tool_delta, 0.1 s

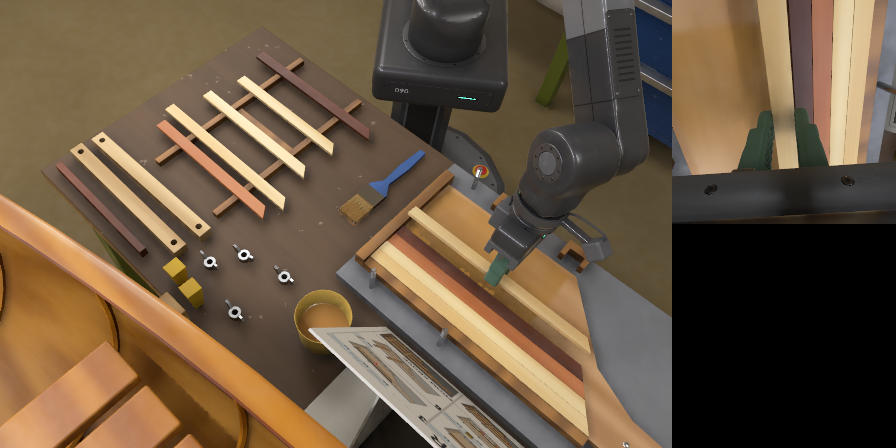R 246 777 403, -16 98 -15, -67 -22 -71, 18. Base. Camera 846, 2 85 53, 100 -2 0

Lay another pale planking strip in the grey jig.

R510500509500501500482 B500500500
